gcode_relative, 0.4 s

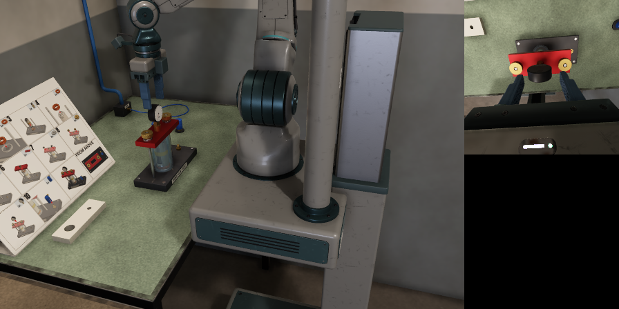R 395 -91 231, 2 1 -100, 1 -100 -1, 60. Base. Camera -162 836 671, 30 -81 -50, -95 -32 -5

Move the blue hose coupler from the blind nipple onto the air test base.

G91 G1 X16.6 Y-59.4 Z3.9 A-0.1 B-7.7 C7.8 S42.4
